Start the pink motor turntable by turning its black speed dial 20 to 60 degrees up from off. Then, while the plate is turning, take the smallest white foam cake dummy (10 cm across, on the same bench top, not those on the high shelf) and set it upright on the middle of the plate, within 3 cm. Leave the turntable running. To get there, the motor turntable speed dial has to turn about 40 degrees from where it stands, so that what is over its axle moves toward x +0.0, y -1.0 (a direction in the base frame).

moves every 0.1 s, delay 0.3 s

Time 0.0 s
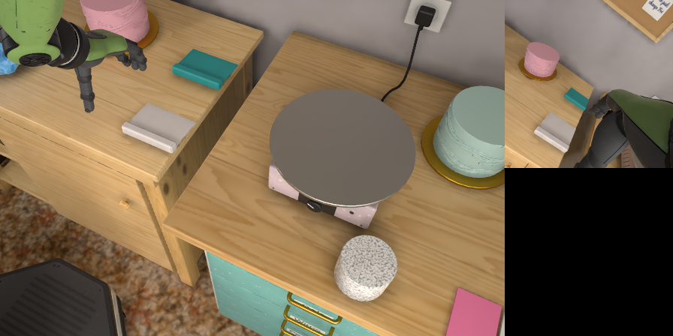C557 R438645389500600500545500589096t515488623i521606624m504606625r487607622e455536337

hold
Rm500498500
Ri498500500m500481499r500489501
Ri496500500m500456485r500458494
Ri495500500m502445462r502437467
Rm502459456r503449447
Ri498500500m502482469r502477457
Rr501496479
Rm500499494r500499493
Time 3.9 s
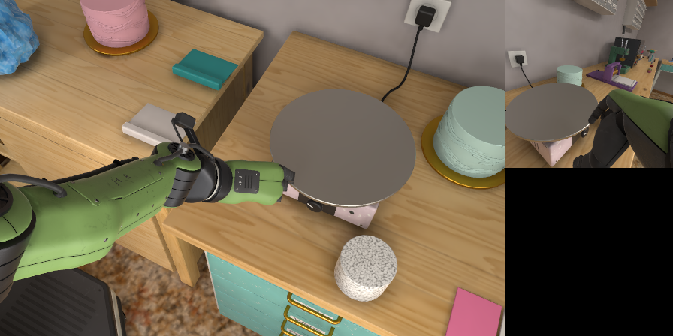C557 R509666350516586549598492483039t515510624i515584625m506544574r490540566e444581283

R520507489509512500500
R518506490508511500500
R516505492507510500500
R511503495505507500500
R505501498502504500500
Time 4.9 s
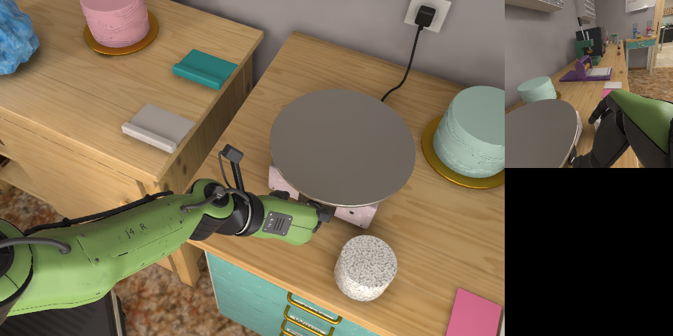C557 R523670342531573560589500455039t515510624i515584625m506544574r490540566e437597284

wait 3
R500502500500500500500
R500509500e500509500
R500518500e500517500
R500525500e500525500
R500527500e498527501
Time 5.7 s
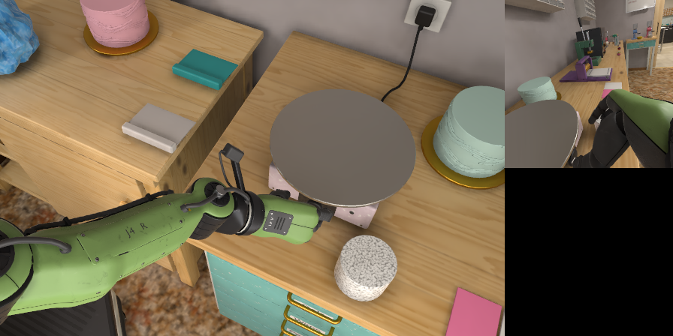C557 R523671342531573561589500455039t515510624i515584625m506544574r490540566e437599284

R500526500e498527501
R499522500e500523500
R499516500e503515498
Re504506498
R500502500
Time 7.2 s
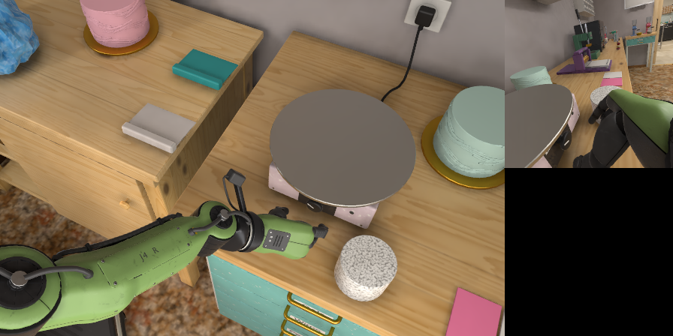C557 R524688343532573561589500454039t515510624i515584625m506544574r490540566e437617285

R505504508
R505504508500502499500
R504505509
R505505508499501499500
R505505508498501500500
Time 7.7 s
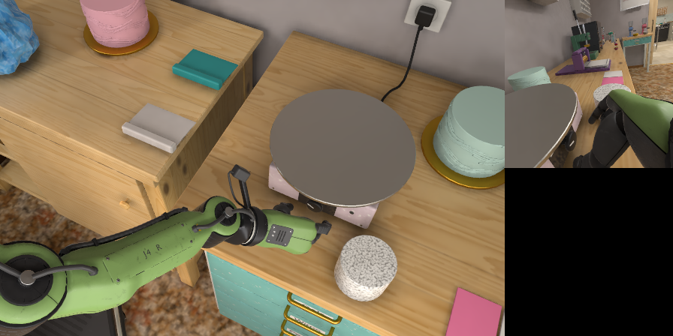C557 R526690347535572560587499451039t515510624i515584625m506544574r490540566e435625291

R505504507498501500500
R504503507
R504501507499501500500
R504502506498501500500
R503502506
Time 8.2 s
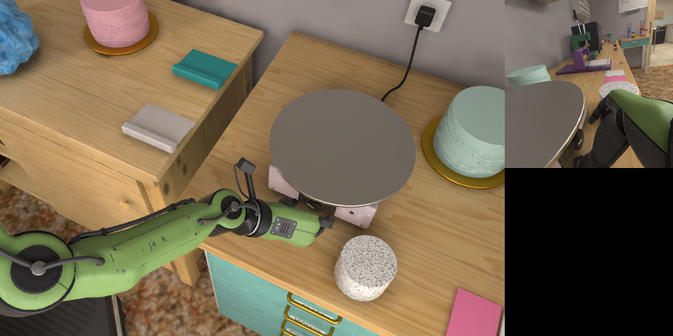C557 R529693350536573558586498449039t515510624i515584625m506544574r490540566e434629297

R502501505
R501500502499500500500
hold
hold
hold
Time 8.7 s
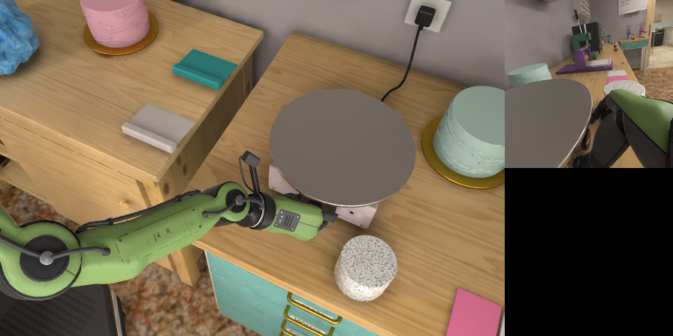C557 R530694354537574557586496449039t515510624i515584625m506544574r490540566e434632302

Rt500505500i500496500
R500500501t500506500i500495500
Ri500495500
R500500501t500504500i500495500
Rt500503500i500495500
Rt500503500i500495500
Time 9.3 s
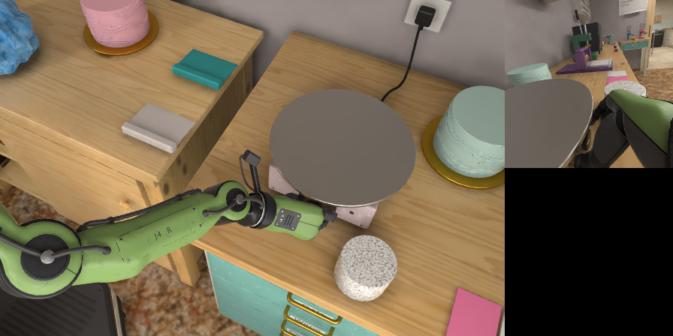C557 R531694354537574556586496449033t515514624i515580625m506544574r490540566e434632302

Rt501504500i500495500
Rt501504500i500495500
Rt500504500i500495500
Rt500504500i500495500
Rt500504500i500495500
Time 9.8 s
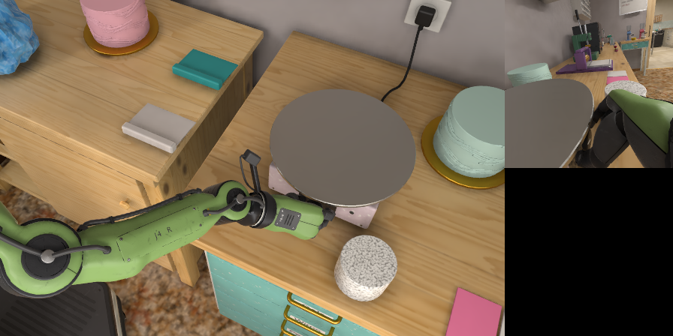C557 R531694354537574556586496449024t515519624i515573625m506544574r490540566e434632302

R500499500t500505500i500495500
Rt500504499i500496499
Rt500511497i501489497m500500497r500500498
Rt501518495i502482494r500500497
Rt502520495i503481494m500500497
Rt502521495i503481494m500500497r500500497
Rm500500497r500500497
R500500501m500500497
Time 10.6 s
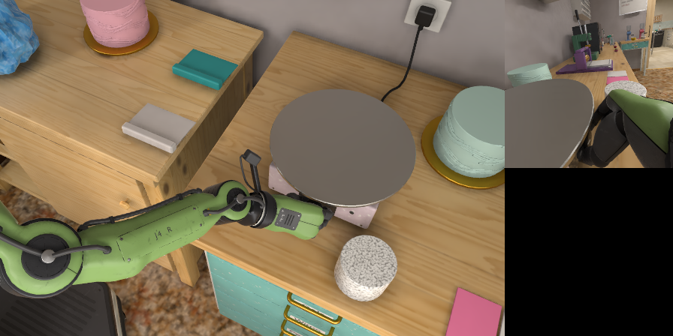C557 R531694354537574556586496449016t515524624i515567625m506544572r490540564e434632302

Rt501520494m500500497r500500497
hold
Rm500500497r500501497
hold
Rm500500497r500501498
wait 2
Rm500501499r500501499
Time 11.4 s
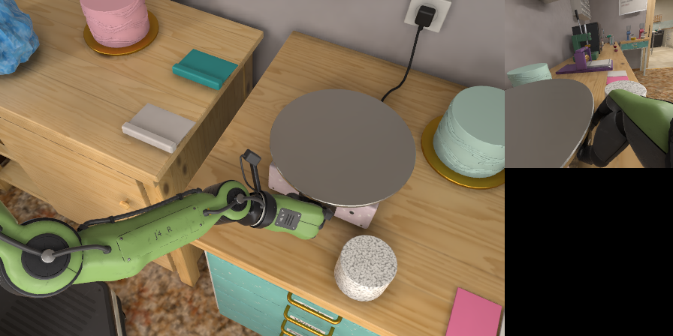C557 R531694354537574556586496448016t515524624i515567625m506544564r490541557e434632302

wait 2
R500500500503499500500
R500500499506499500500
R500500499508500500500
R499500499509500501500
R499501499510500501500
R499501499510500501500
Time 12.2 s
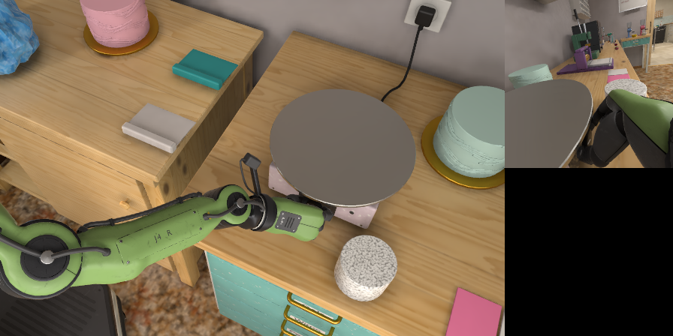C557 R531694354537571560586499449016t515524624i515567625m506545563r490542556e434632302

R499501499510501501500
R499501499511501502500
R499501499511501502500
R499501499511501502500
R499501499511502502500
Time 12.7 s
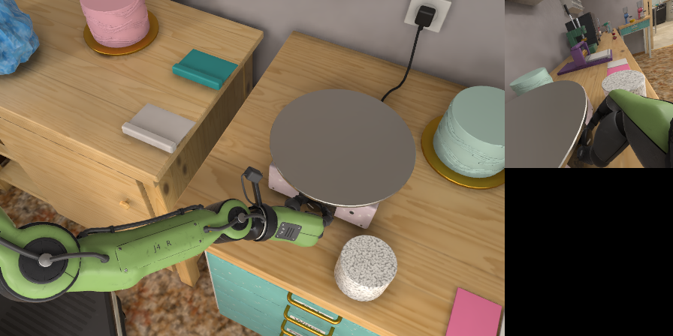C557 R531694354537559572585511448016t514524624i515567625m506545563r490542556e434632301

R499501499511502502500
R499501499511502503500
R499501499511502503500
R499501499511502503500
R499501500510502503500
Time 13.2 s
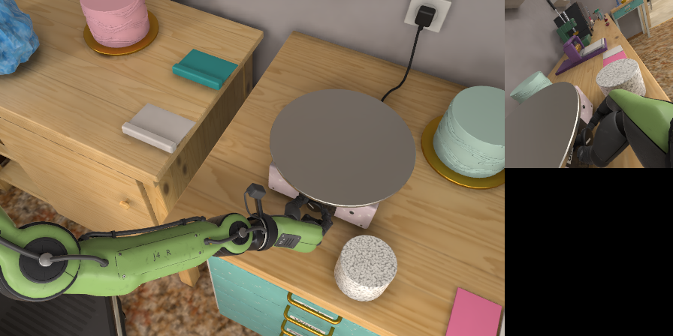C557 R531694354537546581583523449016t514524624i515567625m506545563r490542556e433633301

R499501500510503503500
R500501500510503503500
R500501500510503503500
R499500500509503503500
R499500500508503504500
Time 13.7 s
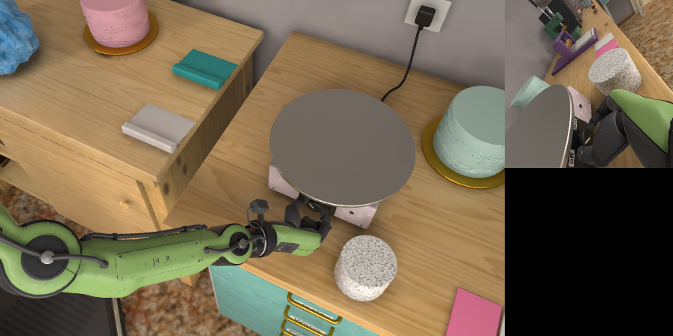C557 R531695353539531587578538451016t514524624i515567625m506545563r490542556e433634304

R499500501508503503500
R499500501507503503500
R499500501507503503500
R499500501506502503500
R499500501506502502500
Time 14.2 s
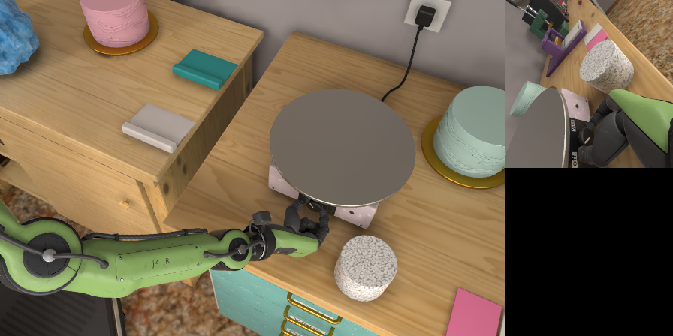C557 R531695353542521588573550453016t514525624i515567625m506545563r490542556e433635305

R499500501505502502500
R500500501504502502500
hold
hold
R500500501501500500500
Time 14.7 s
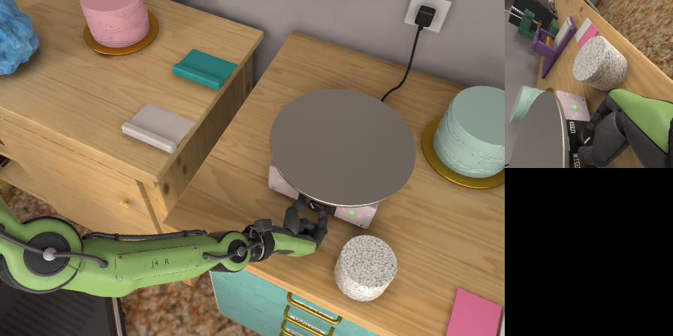C557 R531695353545515588569557455016t514525624i515567625m506545563r490542556e432635305

hold
hold
hold
hold
hold
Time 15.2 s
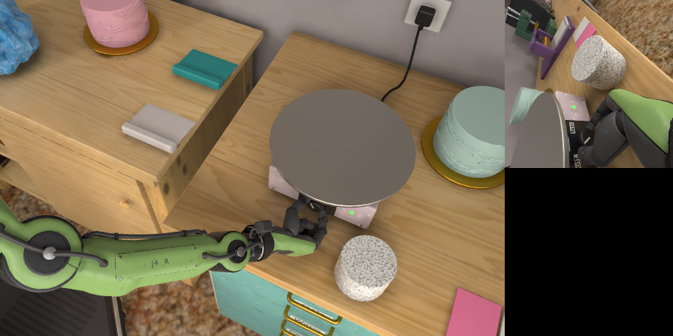C557 R531695353546514588568558455016t514525624i515567625m506545563r490542556e432635306

hold
hold
hold
hold
hold
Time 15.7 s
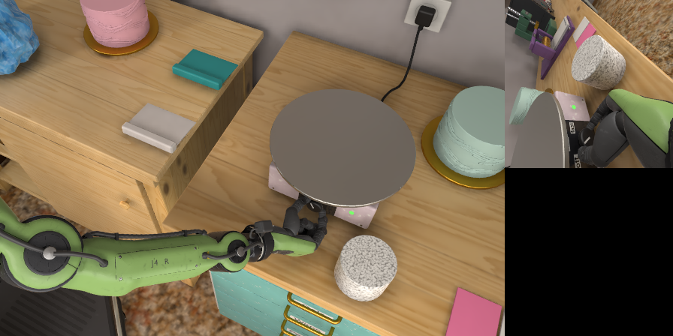C557 R531695353546514588568558455016t514525624i515567625m506545563r490542556e432635306

hold
hold
hold
Rt504520495r500501500
hold
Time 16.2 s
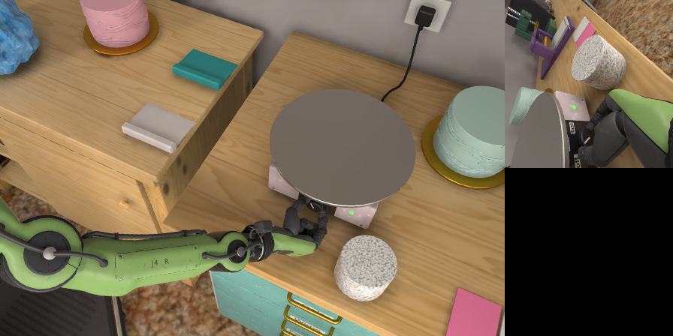C557 R531695353546514588568558455016t514525624i515567625m506545563r490542556e432635306

hold
hold
hold
hold
hold
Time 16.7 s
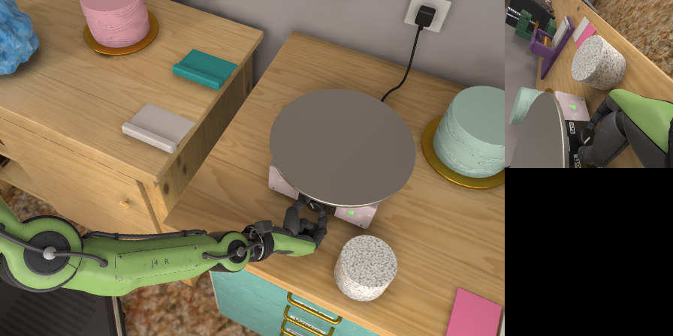C557 R531695353546514588568558455016t514525624i515567625m506545563r490543556e432635306

hold
hold
hold
hold
hold
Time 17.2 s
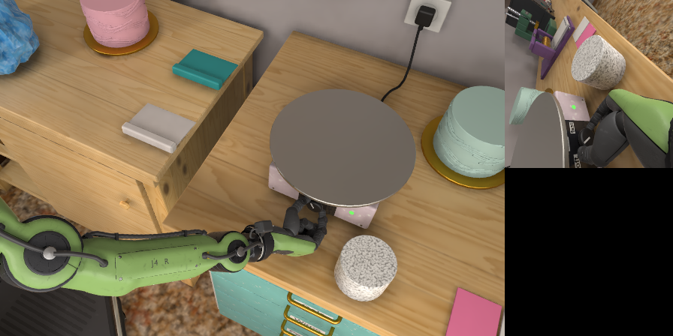C557 R531695353546514588568558455016t514525624i515567625m506545563r490543556e432635306

hold
hold
hold
hold
hold
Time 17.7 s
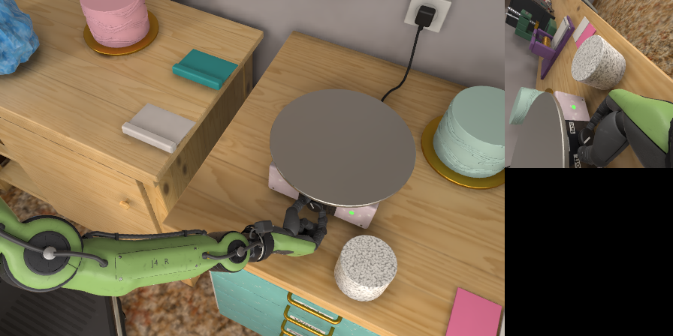C557 R531695353546514588568558455016t514525624i515567625m506545563r490543556e432635306

hold
hold
hold
R500499501
hold
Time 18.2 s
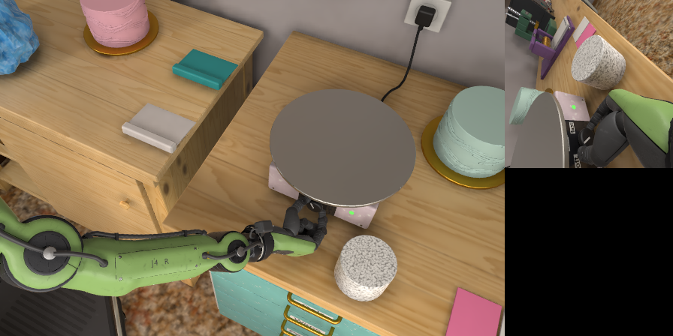C557 R531695353546514588568558455016t514525624i515567625m506545563r490543556e432635306

hold
hold
hold
hold
hold
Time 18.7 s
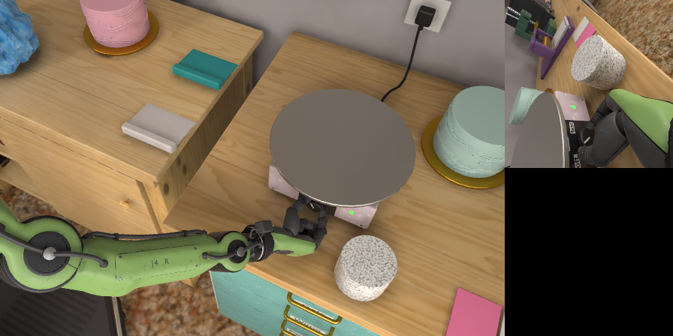C557 R531695353546514588568558455016t514525624i515567625m506545563r490543556e432635306

hold
Rt504518495i503483495
Rt502508498i501492498
Rt500499500i500501500
Rt500498500i500502500
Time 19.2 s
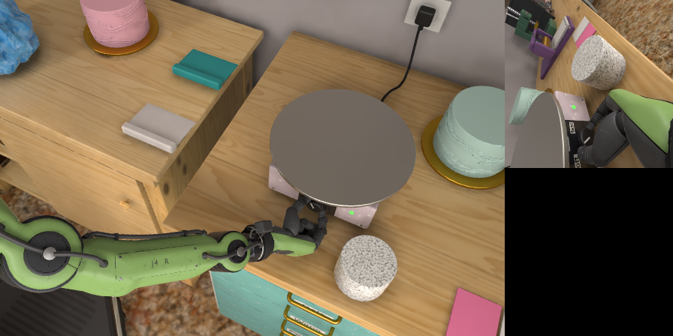C557 R531695353546514588568558455016t514525624i515567625m506545563r490543556e432635306

Rt500497500i500503500
Rt500496500i500503500
Rt500493500i500507500m500499504r500499503
Ri500507500m500498507r500497506
Rt501496500m500498508r500497507
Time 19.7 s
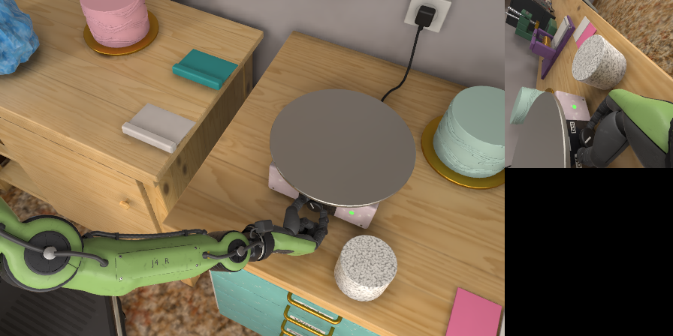C557 R531695354545514588568558456021t514522624i515571625m506545563r490543556e432635306

Rt501499500m500500506r500498506
Rm500501504r500500504
R498499497498499500500m500501503
R496498493495497499500
R495497490493496499500r500500501
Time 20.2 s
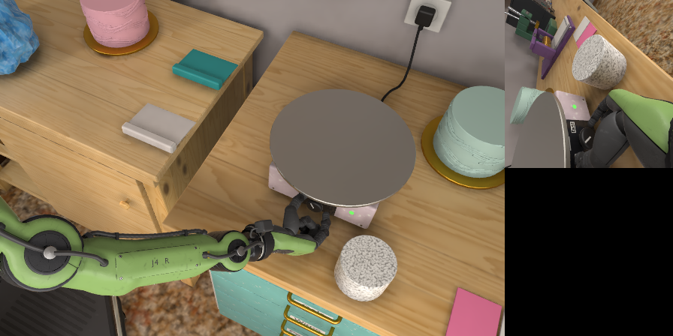C557 R531695354545514588568558456030t515516624i515578625m506543572r490540564e432635306

R494496488491496499500
R494495488490495498500
R494494488489495498500
R495492489489495498500
R496490490489495498500
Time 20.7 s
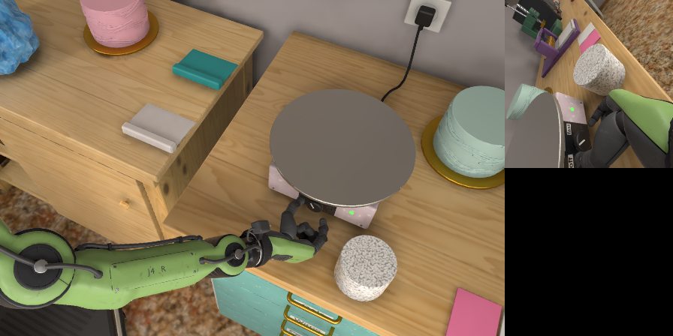C557 R528694349540525588572551453030t515516624i515578625m506544574r490540566e432632297

R496490492490496498500
R497491494490496498500
R498491496491496498500
R499492497492497498500
R499494498495498499500
